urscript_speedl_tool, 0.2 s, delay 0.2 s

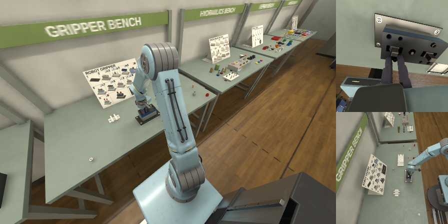R -168 568 534, 0 100 0, 49 0 87, 11. Base. Camera 665, 0 73 68, 100 0 0

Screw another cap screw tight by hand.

speedl(in_tool([0.002, 0.002, -0.001, 0.00, 0.01, 0.83]), a=5)
rq_move(255)
set_base([0.000, 0.000, 0.00])
